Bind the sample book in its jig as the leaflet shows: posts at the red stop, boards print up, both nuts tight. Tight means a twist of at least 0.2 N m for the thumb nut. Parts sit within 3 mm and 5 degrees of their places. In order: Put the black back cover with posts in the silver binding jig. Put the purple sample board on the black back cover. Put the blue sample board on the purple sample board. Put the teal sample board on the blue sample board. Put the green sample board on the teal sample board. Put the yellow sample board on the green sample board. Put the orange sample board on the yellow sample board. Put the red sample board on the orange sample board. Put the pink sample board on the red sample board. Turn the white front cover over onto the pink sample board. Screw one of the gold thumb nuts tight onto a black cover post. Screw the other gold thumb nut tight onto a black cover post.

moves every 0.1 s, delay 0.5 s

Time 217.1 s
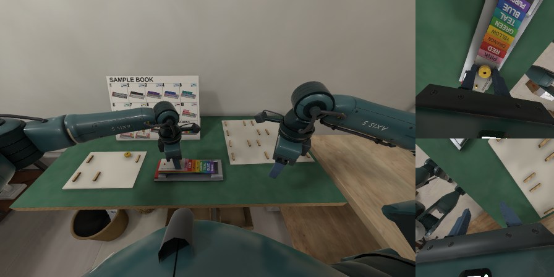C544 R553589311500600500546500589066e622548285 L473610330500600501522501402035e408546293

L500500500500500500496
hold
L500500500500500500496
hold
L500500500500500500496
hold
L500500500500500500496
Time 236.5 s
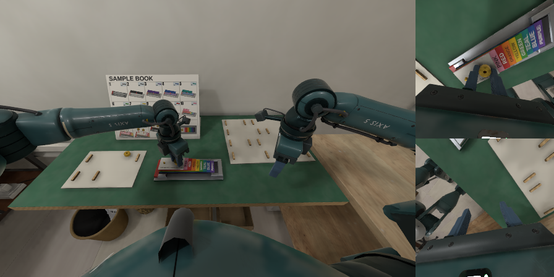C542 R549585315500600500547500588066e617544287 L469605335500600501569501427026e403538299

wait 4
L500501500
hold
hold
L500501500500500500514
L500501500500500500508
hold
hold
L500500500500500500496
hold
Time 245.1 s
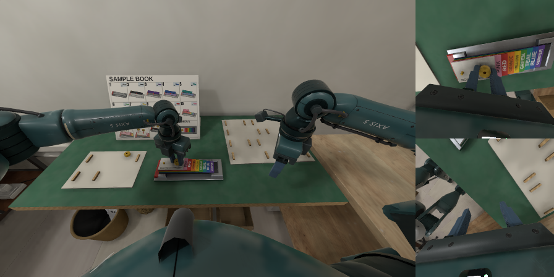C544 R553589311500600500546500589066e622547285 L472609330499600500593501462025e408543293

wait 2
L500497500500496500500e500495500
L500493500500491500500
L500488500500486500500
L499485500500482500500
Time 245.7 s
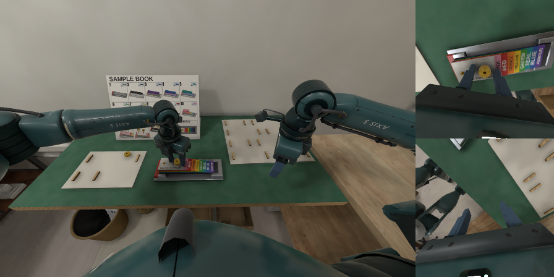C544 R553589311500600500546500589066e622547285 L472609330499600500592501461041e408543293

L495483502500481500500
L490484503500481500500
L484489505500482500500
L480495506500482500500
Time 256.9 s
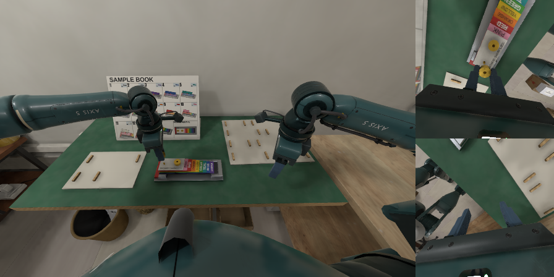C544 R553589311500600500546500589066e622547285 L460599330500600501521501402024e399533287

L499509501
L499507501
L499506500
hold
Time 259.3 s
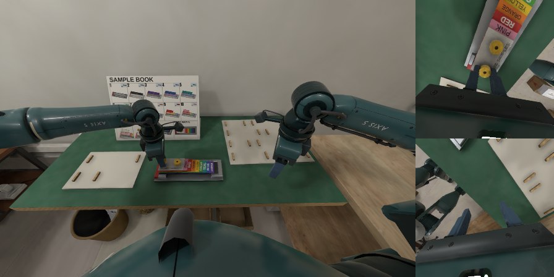C544 R553589311500600500546500589066e622547285 L459608330500600501521501402024e399538287

hold
L500500500500511500500
L500500500500525500500
L500500500500537500500
L500500501500545500500
L500501501500548500500e502497501
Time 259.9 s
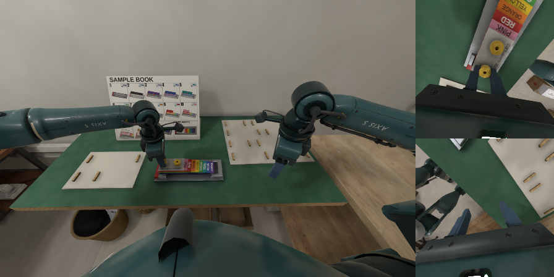C544 R553589311500600500546500589066e622547285 L459609330500600501521501402024e399538287

L501501501500549500500
L501499501500549500500
L501500501500549500500
L501500501500549500500
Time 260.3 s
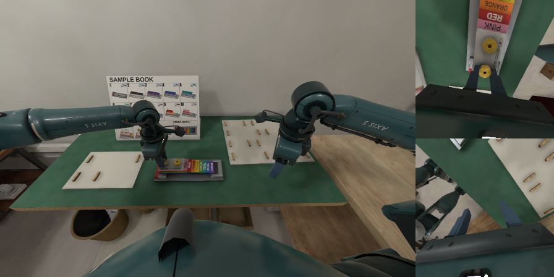C544 R553589311500600500546500589066e622547285 L459609330500600501487501401024e399538287

L501500500500549500500
L501500500500550500500
L501500500500550500500e501499501
L500500499500549500500
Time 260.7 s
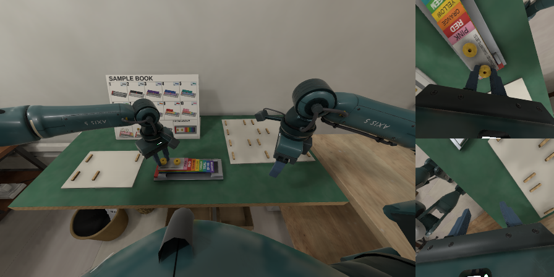C542 R549584315500600500547500588066e617544287 L456604335501600500422501437024e395533294

L500500499500550500500
L500500499500549500500
L501500500500549500500
L501500499500550500500
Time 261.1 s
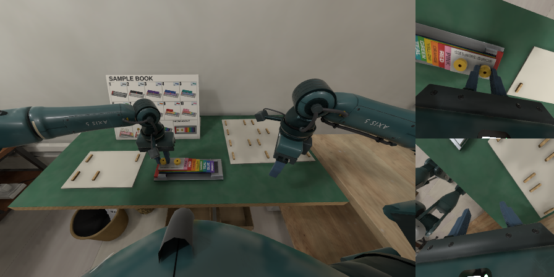C542 R549585315500600500547500588066e617544287 L456604335501600500400501507024e395534294

L501501499500550500500
L500501499500550500500e501498500
L500500500500550500500
L500500500500549500500
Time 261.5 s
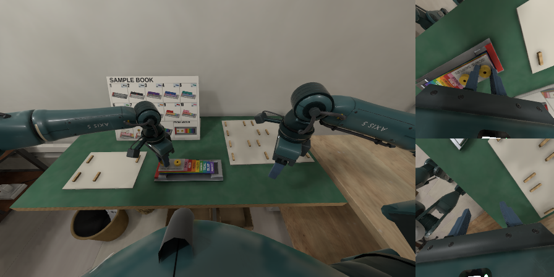C544 R553590311500600500546500589066e622548284 L460609329500600499431501572024e399539288

L500500499500549500500
L499500499500550500500
L499500500500550500500
L500500500500549500500e500497500
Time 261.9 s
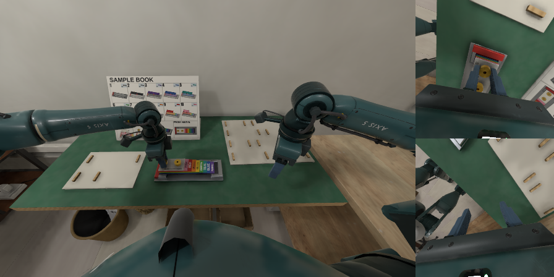C544 R553590311500600500546500589066e622548285 L460609329500600499499501600024e400539288

L500500500500549500500
L500500500500549500500
L499501500500550500500
L499500500500550500500
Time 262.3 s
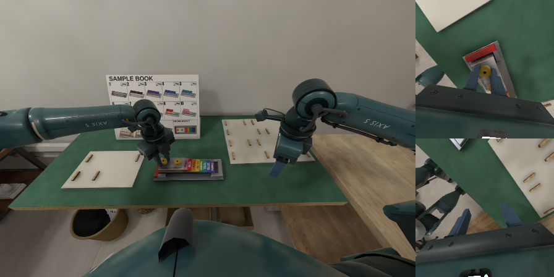C544 R553588311500600500546500589066e622547285 L460608329499600500561501580024e399538287

L499500500500548500500
L499500500500540500500
L499500500500530500500
L500500500500517500500
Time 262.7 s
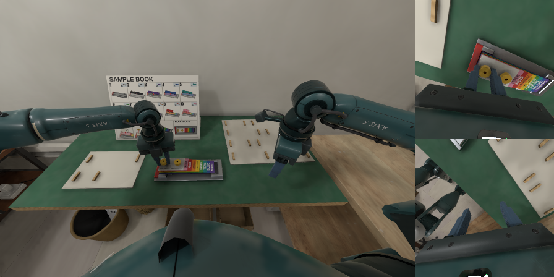C544 R553589311500600500546500589066e622547285 L460609329499600500600501508024e399539287

hold
hold
hold
hold
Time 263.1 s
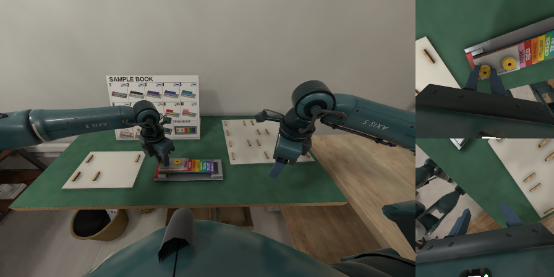C544 R553589311500600500546500589066e622547285 L459609329500600501582501442024e399539287

L500500500500500500515
L500500500500500500511
hold
hold
L500500500500494500500
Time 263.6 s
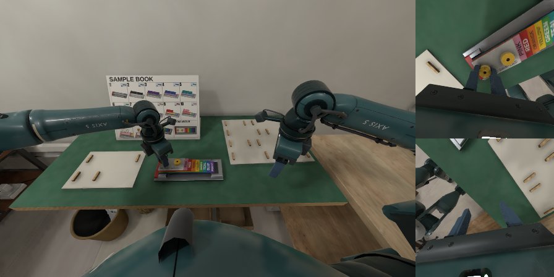C544 R553589311500600500546500589066e622547285 L459609329500600501572501430024e399539287

L500501500500483500500e501498501
L500501500500470500500
L501500500500458500500
L501500499500452500500
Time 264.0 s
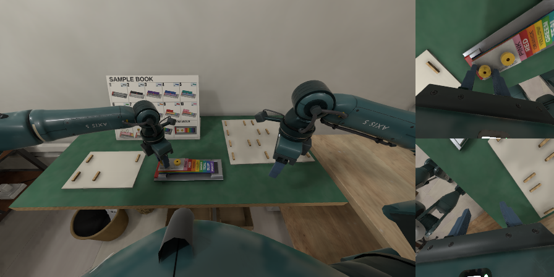C544 R553589311500600500546500589066e622547285 L459609329500600501572501430035e399539287

Re501500500 L501500499500451500500e500497500
L500500500500450500500
L501499500500449500500
L501499500500450500500
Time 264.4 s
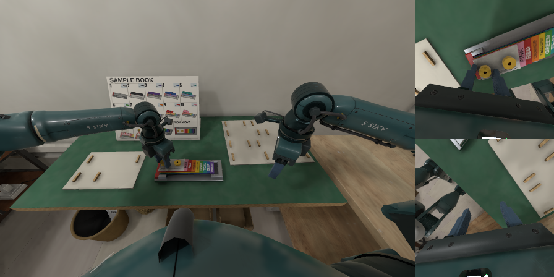C544 R553590311500600500546500589066e622548284 L459610329499600500587501451035e399540287

L501500500500450500500
L501500501500451500500
L500500501500450500500
L499500501500450500500e500497500
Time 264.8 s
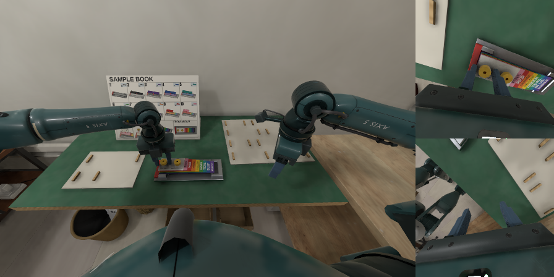C544 R553589311500600500546500589066e622547285 L460609329499600500597501523035e399538287

L499500501500450500500
L500500501500450500500
L500501501500450500500
L499500501500450500500
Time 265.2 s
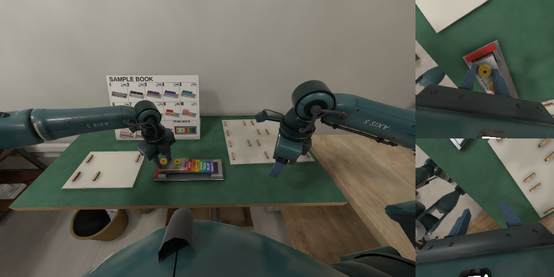C544 R553589311500600500546500589066e622547285 L460609329499600499555501584035e400539288

L499500500500451500500
Re500501500 L500500500500450500500e501497500
L500500501500450500500
L500499501500451501500
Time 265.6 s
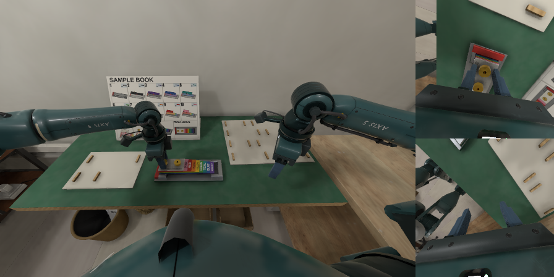C544 R553590311500600500546500589066e622547284 L460609329500600499490501600035e400539288

L500500500500450501500
L500500500500450500500
L499500499500450500500
L498500500500450500500e499497499
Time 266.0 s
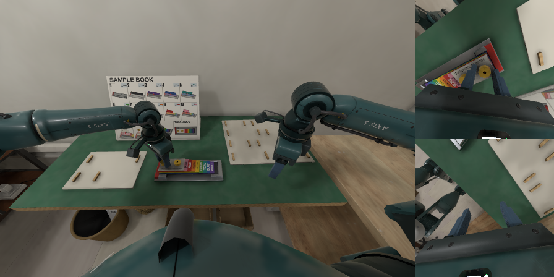C544 R553589311500600500546500589066e622547284 L460609329501600499418501558035e400539288

L499500500500449500500
L500500500500450500500
L500499499500451500500
L500500499500450500500
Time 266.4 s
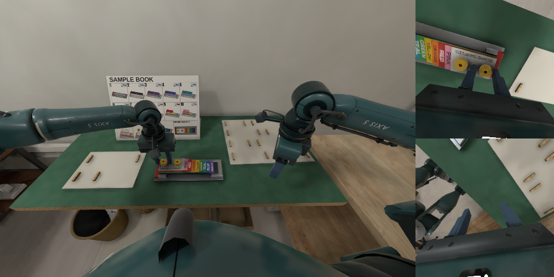C544 R553589311500600500546500589066e622547284 L460609330501600499400501495035e400539288

L500500500500450501500
L500500500500455501500
L500500500500465500500e500497500
L500501500500477500500
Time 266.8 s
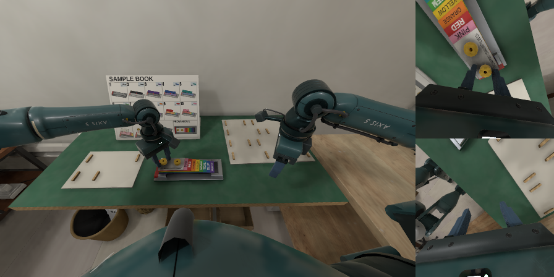C544 R553588311499600500546500589066e622547285 L460608330501600500438501421035e399538287

L500500500500490500500
hold
hold
hold
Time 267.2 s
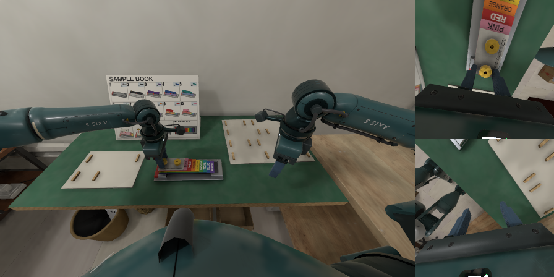C544 R553588311500600500546500589066e622547285 L460608330500600501507501400035e399538287

hold
L500500499
L500500499500500500496
hold
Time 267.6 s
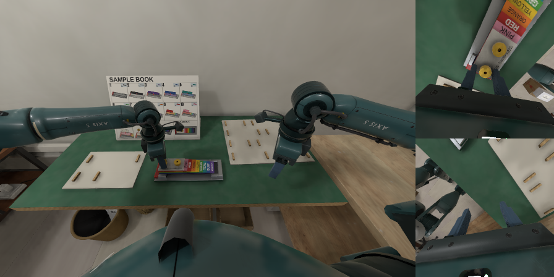C544 R553589311500600500546500589066e622547284 L459609330500600501527501404035e399538288

L500500500500500500496
hold
L500500500500500500496
hold
L500500500500500500496
hold
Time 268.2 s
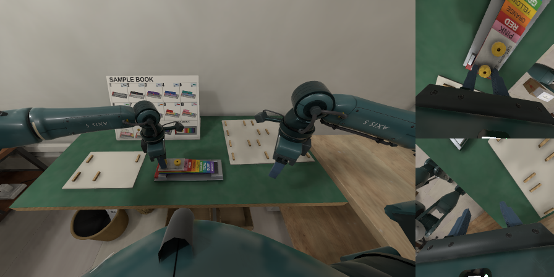C544 R553589311500600500546500589066e622547284 L459609330500600501527501404031e399538287

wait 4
L500500500500511500500
L500500500500524500500
L500500499500537500500
L500500499500546500500
L501500499500549500500
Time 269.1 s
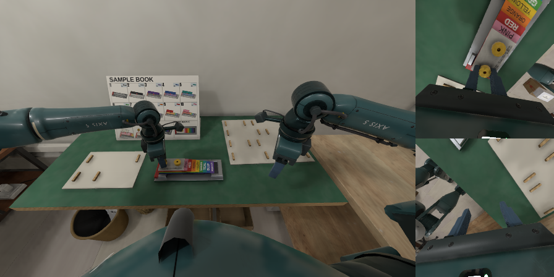C544 R553589311500600500546500589066e622547284 L459609330500600501527501404025e399538287

L501500499499550500500
L501500499499550500500
L501500498499550500500e500497500
Re500503500 L501499499500550500500
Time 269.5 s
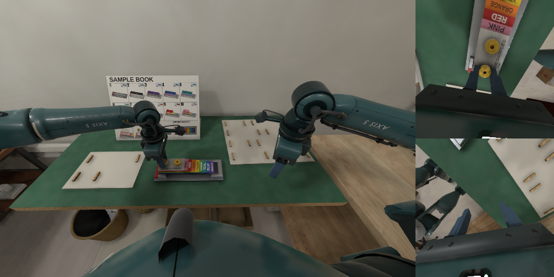C544 R553589311500600500546500589066e622547284 L460609330500600501494501400025e399538287

L501499499499549500500
L501499499499549500500
L501500499500550500500
L500499499500550499500
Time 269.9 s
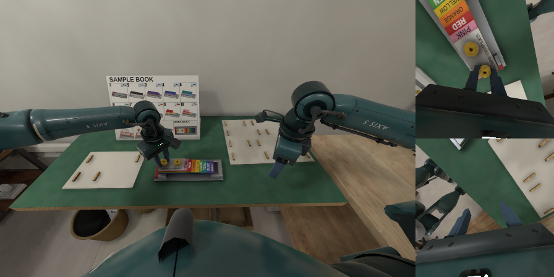C544 R553589311500600500546500589066e622547284 L460609330500600501427501431025e399539287

L500499499499550499500e500499500
L500500500499550500500
L500500500500549500500
L500500499500550499500
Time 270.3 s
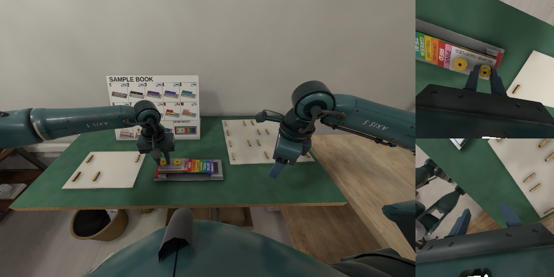C544 R553589311499600500546500589066e622547284 L460609329500600500400500500025e399538287

L500500499500550499500
L500500499500550500500
Re501500500 L500500500500550500500e501497501
L500500500499550500500
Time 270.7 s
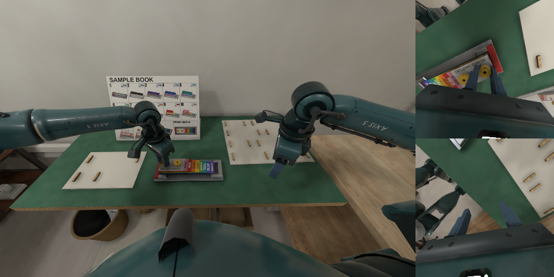C544 R553589311500600500546500589066e622547284 L460609329500600499427501569025e400539288

L500500500500550500500
L500500499500549500500
L500500499500549500500
L500500499500550500500
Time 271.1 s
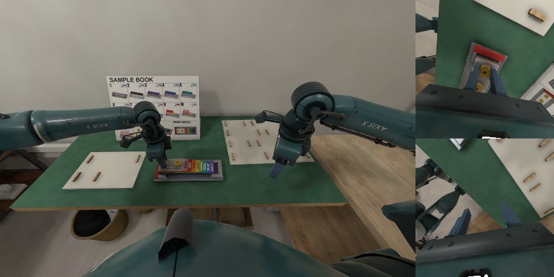C544 R553590311500600500546500589066e622548284 L460609329500600499485501599025e399540287

L500500499500550499500
L500500500499550499500e500498500
L500500500499550500500
L501500500500550500500
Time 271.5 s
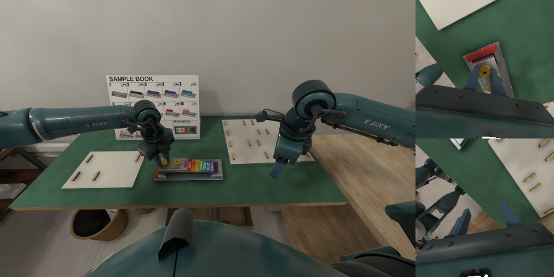C544 R553589311500600500546500589066e622547284 L460608329499600500557501582025e399538287

L501500500500548500500
L500500500500540500500
L499500500500530500500
L499500500500517499500
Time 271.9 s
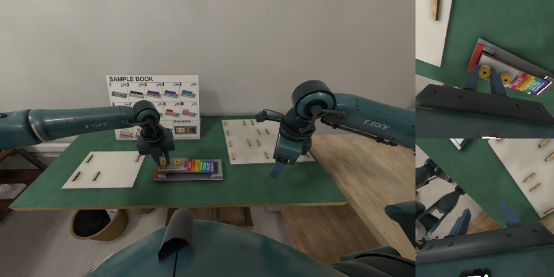C544 R553589311500600500546500589066e622546285 L459609329499600500599501511025e399539287

hold
L500500499500500500500
hold
hold
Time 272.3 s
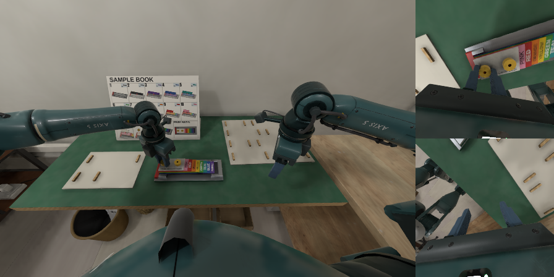C544 R553589311500600500546500589066e622547284 L460609329499600500583501445025e399539287

hold
hold
L500500500500500500515
L500500500500500500510
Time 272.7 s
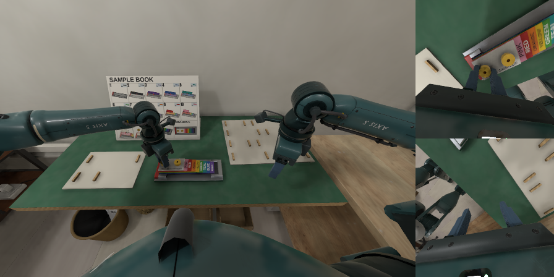C544 R553589311500600500546500589066e622547284 L459609329500600501574501433025e399540287

hold
hold
L500500500500493500500
L500500500500482500500
L500500500500470500500
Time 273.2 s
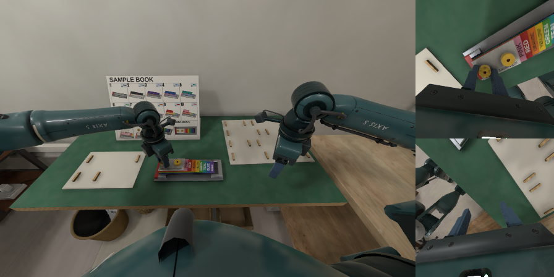C544 R553589311500600500546500589066e622547284 L460609329500600501574501433034e399540287

L500499500500459500500e502496501
L501499500500453500500
L501499500500450500500
L501500499500450500500
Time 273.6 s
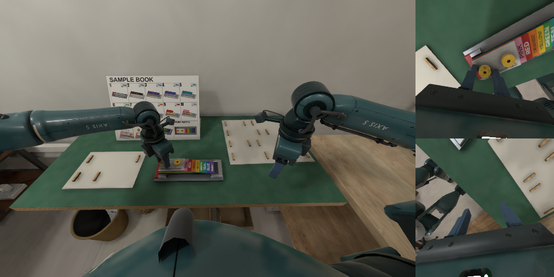C544 R553589311500600500546500589066e622547284 L459609329500600501577501436035e399540287

L500501499500450500500
L500501500500450500500
L500500500500450500500
L501500500500450500500e502497501
